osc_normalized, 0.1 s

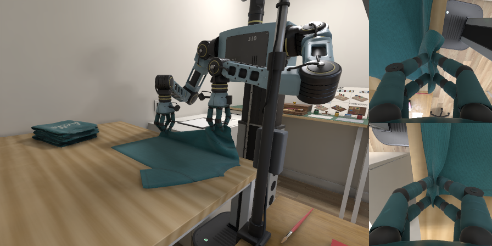R 328 -257 882, -6 0 -100, 100 7 -6, 0, tips 19 -1 130, 19 16 129, -19 11 128, -19 -5 128. L 300 29 943, -5 2 -100, -99 -14 4, 0, tips 19 7 131, 19 -9 131, -19 -6 127, -19 10 128. Base. Camera 914 481 1114, -68 -71 -21, -73 69 4

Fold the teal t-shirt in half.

[0.015, 0.002, 0.003, -0.001, 0.051, -0.001, 1.00, 0.000, 0.000, 0.000, 0.000, 0.000, 0.000, 0.000, 0.000, 0.000, 0.000, 0.000, 0.000, 0.046, 0.003, -0.001, 0.022, 0.040, -0.052, 1.00, 0.000, 0.000, 0.000, 0.000, 0.000, 0.000, 0.000, 0.000, 0.000, 0.000, 0.000, 0.000, 0.000, 0.000, 0.000]
